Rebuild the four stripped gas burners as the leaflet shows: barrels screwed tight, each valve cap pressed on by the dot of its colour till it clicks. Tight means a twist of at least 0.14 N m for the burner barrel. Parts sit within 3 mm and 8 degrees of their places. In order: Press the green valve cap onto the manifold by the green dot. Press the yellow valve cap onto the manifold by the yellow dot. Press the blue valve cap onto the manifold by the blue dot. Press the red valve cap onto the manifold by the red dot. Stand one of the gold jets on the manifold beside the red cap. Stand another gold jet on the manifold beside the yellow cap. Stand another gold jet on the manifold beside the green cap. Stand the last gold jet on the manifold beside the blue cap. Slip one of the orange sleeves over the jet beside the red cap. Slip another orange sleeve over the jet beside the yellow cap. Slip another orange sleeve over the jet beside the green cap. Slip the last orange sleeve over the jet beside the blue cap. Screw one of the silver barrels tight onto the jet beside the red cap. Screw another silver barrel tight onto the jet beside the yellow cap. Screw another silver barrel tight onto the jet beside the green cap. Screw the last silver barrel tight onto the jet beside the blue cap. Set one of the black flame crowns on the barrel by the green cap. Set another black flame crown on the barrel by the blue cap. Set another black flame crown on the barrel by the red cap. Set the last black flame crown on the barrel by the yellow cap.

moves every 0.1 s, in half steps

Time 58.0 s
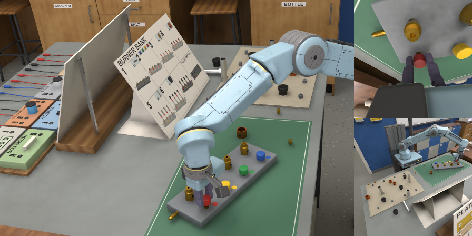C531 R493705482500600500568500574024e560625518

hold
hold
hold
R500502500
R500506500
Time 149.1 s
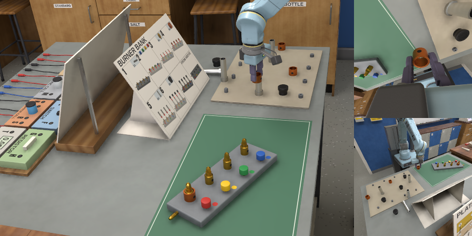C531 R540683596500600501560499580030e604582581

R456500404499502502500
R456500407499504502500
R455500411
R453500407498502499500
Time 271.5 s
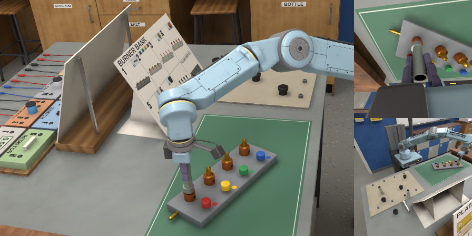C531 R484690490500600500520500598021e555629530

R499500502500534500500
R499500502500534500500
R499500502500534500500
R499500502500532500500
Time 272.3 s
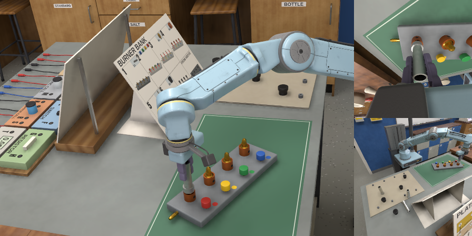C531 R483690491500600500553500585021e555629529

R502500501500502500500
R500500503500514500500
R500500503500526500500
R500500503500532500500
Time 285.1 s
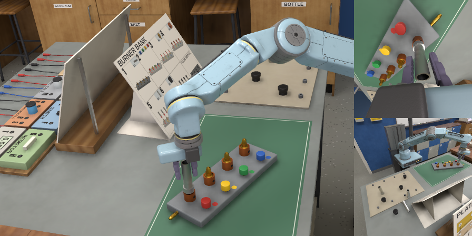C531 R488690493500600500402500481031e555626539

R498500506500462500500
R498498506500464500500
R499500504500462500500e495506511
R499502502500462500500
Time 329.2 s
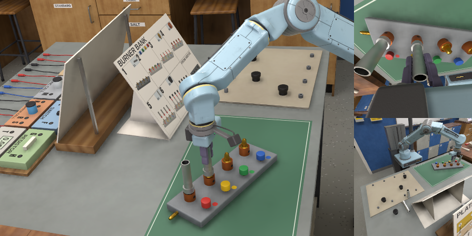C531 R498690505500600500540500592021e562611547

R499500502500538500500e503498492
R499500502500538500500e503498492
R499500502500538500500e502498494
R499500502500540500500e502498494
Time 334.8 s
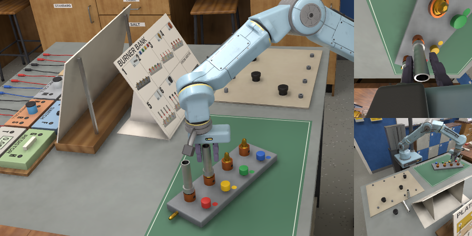C531 R495690508500600500600500491032e564610541

R501498496500464500500
R501500496500462500500
R501502496500462500500
R502502494500462500500
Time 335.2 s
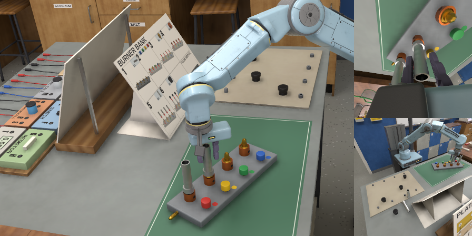C531 R495690506500600500597500524032e563610542

R502500494500462500500
R502500497500462500500
R502500497500462500500
R501500496500462500500
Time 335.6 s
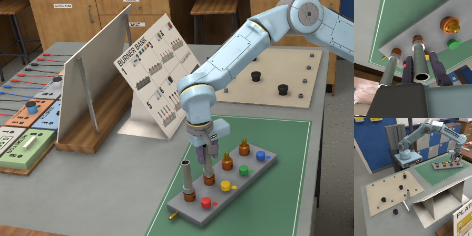C531 R496690505500600500586500551032e563611543

R502500497500462500500e495506511
R504500498500462500500e495504511
R504500498500462500500e497502508
R503500495500462500500e498502506
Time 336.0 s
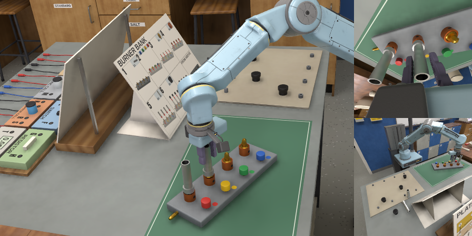C531 R496690505500600500570500571032e562612545

R505502496500462500500e498502506
R504500498500462500500e498500506
R504500498500462500500e498500506
R504500498500462500500e498502506
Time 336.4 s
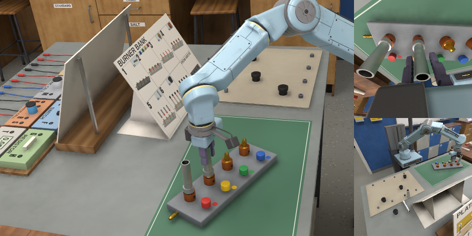C531 R497690504500600500543500590032e562612546

R506500499500462500500e500502507
R506500499500462500500e500502507
R503500500500462500500e497500508
R503500500500464500500e497500508
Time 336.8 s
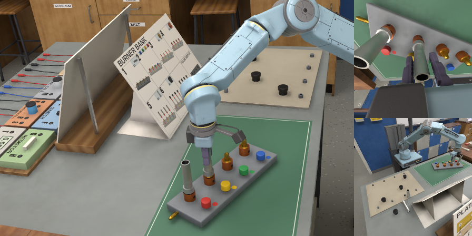C531 R498690504500600500515500599032e562612548

R506500499500462500500e500500507
R506500502500462500500e500502507
R504500501500462500500e499500509
R504500501500462500500e499500509
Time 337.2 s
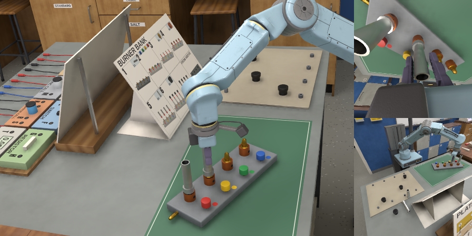C531 R499690504500600500486500599032e562612550

R504500501500462500500e499502509
R504500501500462500500
R504500501500462500500
R506500502500462500500
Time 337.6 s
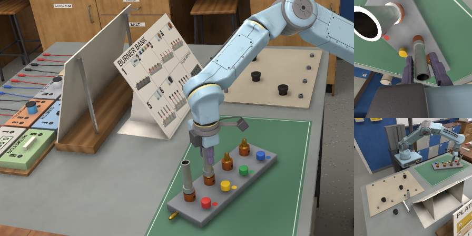C531 R500690504500600500458500591032e561612551

R505500503500462500500
R502500504500462500500
R503500502500462500500
R503500502500462500500
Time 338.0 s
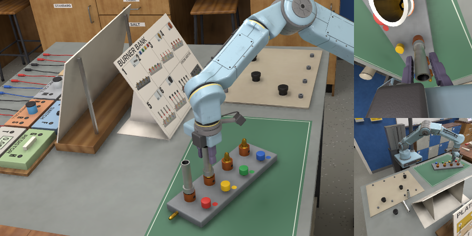C531 R501690505500600500433500575032e561613553

R502500504500462500500
R502502504500462500500
R504500505500462500500
R504500505500462500500e498504516
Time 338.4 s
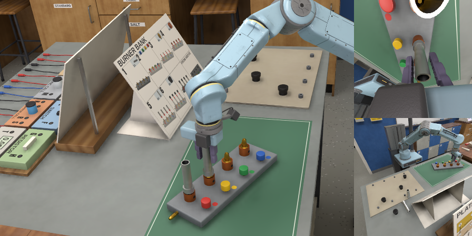C531 R502690506500600500417500555032e561613555

R501500506499464502500
R499500504500464500500
R502500504500462500500
R502500504500462500500
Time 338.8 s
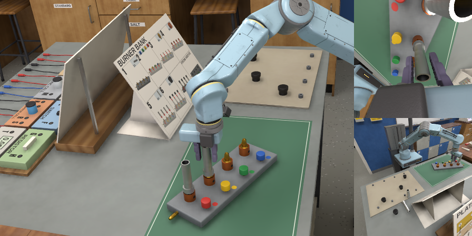C531 R502690507500600500403500525032e561614557

R501500506500462500500
R500502503500462500500
R499502504500462500500
R501500506500462500500
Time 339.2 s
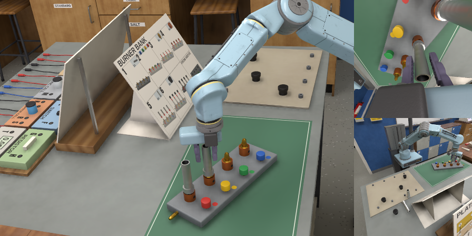C531 R502690508500600500400500496032e561614559

R501498506500462500500
R499498504500462500500e496508512
R497500505500462500500
R495502504500462500500
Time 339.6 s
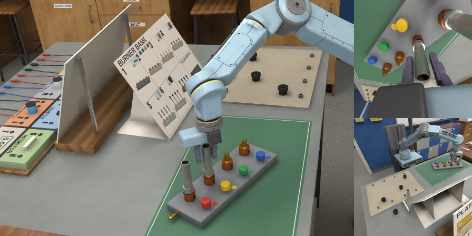C531 R502690509500600500406500467032e560615561

R496500502500462500500
R494500501500464500500
R494500501500472500500
R498500499500486500500
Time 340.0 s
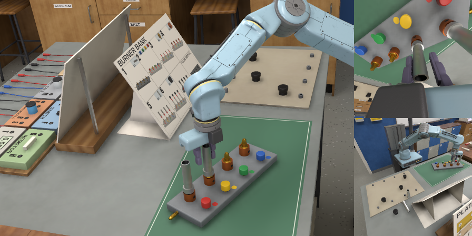C531 R501690509500600500415500447032e559616561

R500500500
hold
R500500500500500500481
R500500500
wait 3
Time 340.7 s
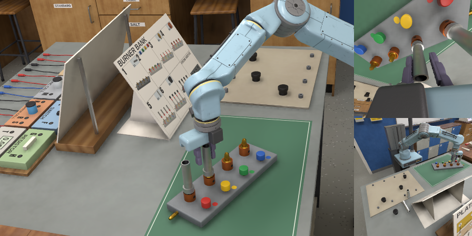C531 R501690509500600500416500445032e559616561

hold
R500500500
hold
hold
hold
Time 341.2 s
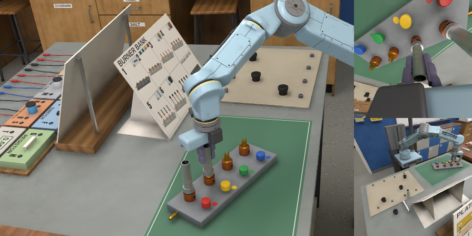C531 R500690509500600500416500445020e559617561

R503500500500518500500
R504498498500534500490
R504498498500538500500
R504498498500540500500
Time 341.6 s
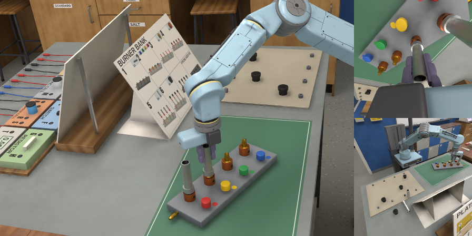C531 R501690509500600500406500466020e560616560

R502500497500540500500e501500498
R502500497500540500500
R502500497500540500500
R502498497500540500500
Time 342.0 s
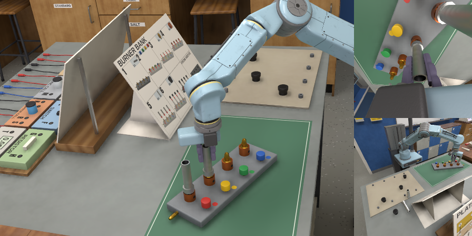C531 R501690508500600500400500491020e560615559

R502498497500540500500
R502498497500540500500
R502498497500540500500
R501498496500540500500
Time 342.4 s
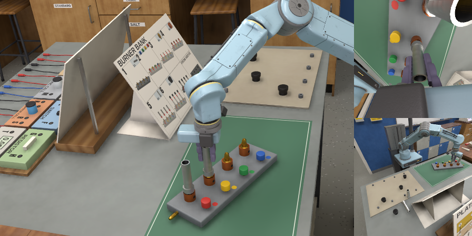C531 R501690507500600500403500525020e561614557

R501498496500540500500
R500498497500540500500
R500498497500540500500e498500499
R500500497500538500500
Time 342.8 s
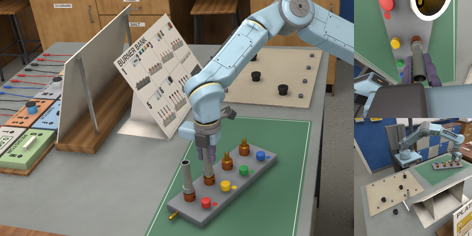C531 R501690506500600500413500550020e561614556

R500500497500538500500
R500500497500538500500
R500498497500540500500
R500498497500540500500
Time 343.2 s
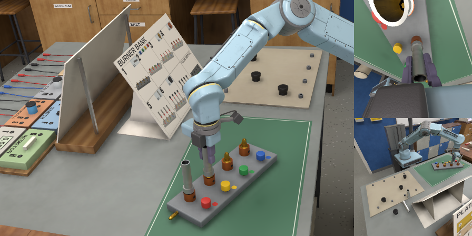C531 R500690506500600500434500575020e561613554

R500498497500538500500
R500498497500540500500
R500498497500540500500
R500498497500540500500
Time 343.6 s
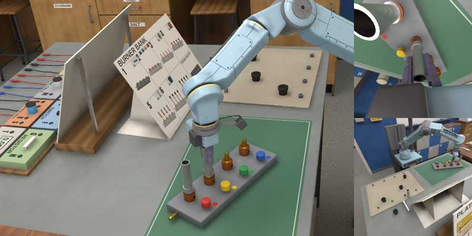C531 R500690505500600500456500590020e561612552

R500498497500538500500
R501498498500538500500
R500498500500538500500e501500498
R498498499500540500500
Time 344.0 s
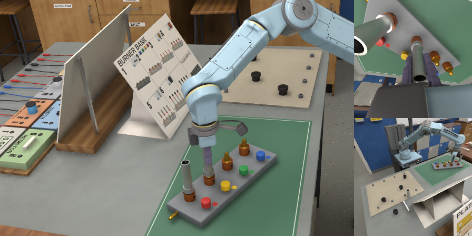C531 R499690505500600500488500599020e562612550

R498498499500540500500
R498498499500538500500
R500498500500538500500
R500498500500540500500
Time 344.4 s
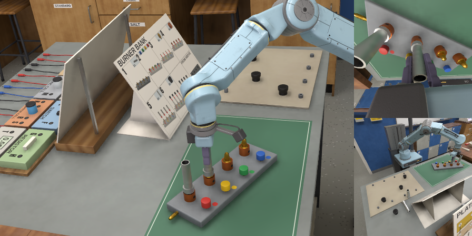C531 R498690505500600500517500598020e562612549

R499498502500540500500
R499498502500540500500
R499498502500538500500
R498500499500538500500
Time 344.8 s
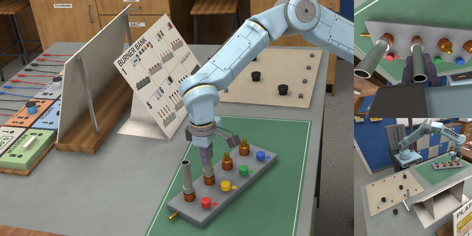C531 R497690505500600500546500589020e562611547

R499498502500540500500
R499498502500540500500e501500498
R499498502500540500500e501500498
R499498502500538500500e501496496
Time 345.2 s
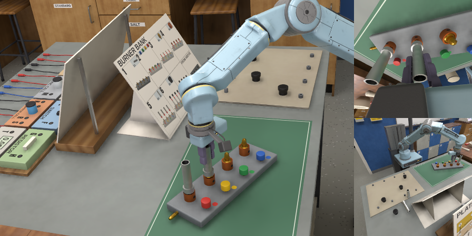C531 R497690506500600500567500574020e562611546

R499500502500538500500e502496494
R499500502500540500500
R500500503500540500500
R500500503500538500500
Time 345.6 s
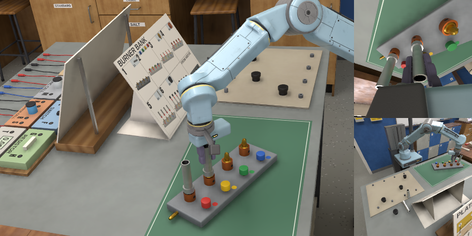C531 R496690506500600500588500548020e563611544

R500500503500538500500
R500500503500540500500
R500500503500538500500
R500500503500538500500
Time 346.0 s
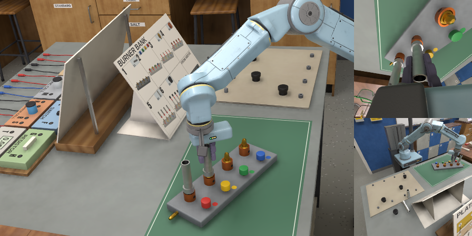C531 R496690507500600500598500520020e564610542

R500500503500538500500
R500500503500540500500
R500500503500540500500
R500500503500538500500e501498498
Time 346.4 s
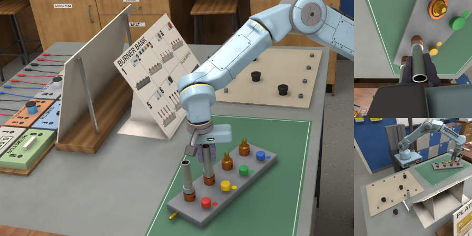C531 R496690508500600500599500490020e564609541

R500500503500538500500e501498498
R502500501500538500500e503498495
R502500501500538500500
R503500502500538500500
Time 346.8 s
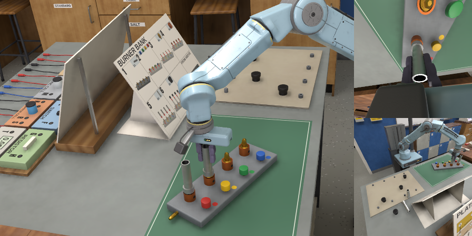C531 R496690508500600500594500465020e565609540

R503500502500540500500
R503500502500540500500
R503500502500538500500
R503500502500538500500
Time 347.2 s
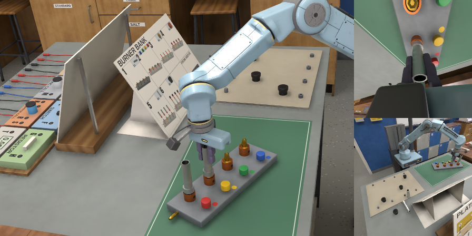C531 R496690509500600500577500436020e566608538

R503500502500538500500
R503500502500538500500
R504500501500538500500
R504500501500538500500
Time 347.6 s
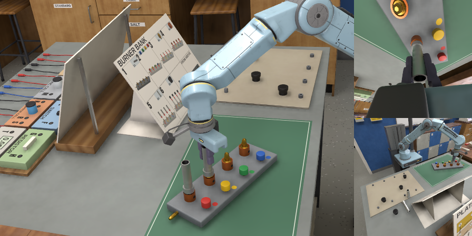C531 R497690510500600500555500416020e567607536

R504500501500538500500e502496497
R504500501500536500500
R504500501500522500500
hold
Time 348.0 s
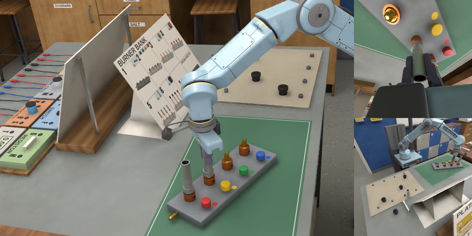C531 R497690510500600500536500407020e568606535

hold
R502500501500500500515
R502500501500500500511
hold
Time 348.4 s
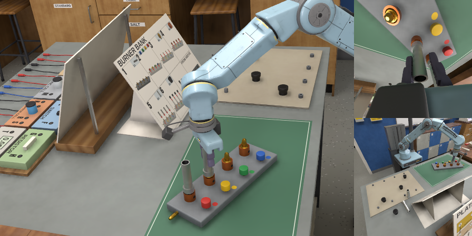C531 R498690510500600500535500406031e568606535

hold
R500500500500498500500
R499500502500490500500
R496500502500482500500
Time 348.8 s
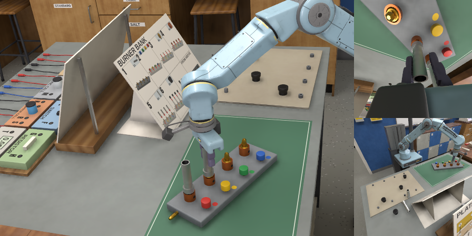C531 R497690510500600500540500408031e568606535

R495500504500474500500
R496500499500466500500
R495500497500462500500
R495500497500460500500
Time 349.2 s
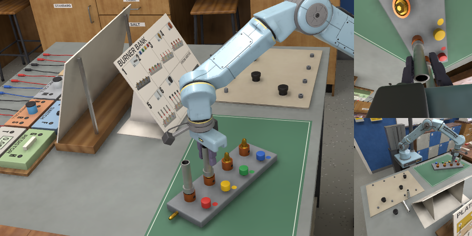C531 R496690510500600500562500422031e567607537

R497500498500462500500
R497498498500462500500
R496500495500462500500
R498500496500462500500
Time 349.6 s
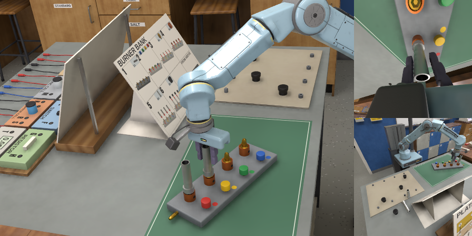C531 R496690509500600500582500443031e566608538

R498500496501462498500
R498500496501462498500
R498502496500462500500e493506513
R499500494500462500500
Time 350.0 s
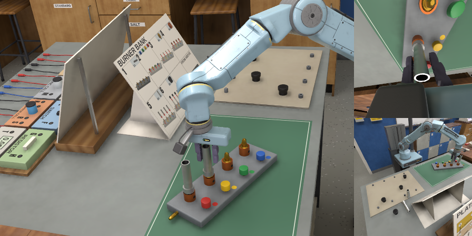C531 R495690508500600500595500469031e564609540

R499500494500462500500
R499500494500462500500
R500500497500462500500
R500500497500462500500
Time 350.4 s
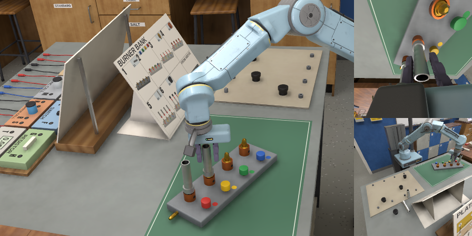C531 R495690507500600500600500499031e564610541

R499500494500462500500
R501500496500462500500
R501500496500462500500
R502500494500464500500
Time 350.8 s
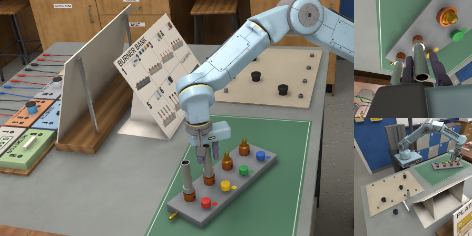C531 R495690506500600500596500527031e563611542

R503500495500462500500
R502500497500462500500
R502500497500462500500e496504512
R502500497500462500500
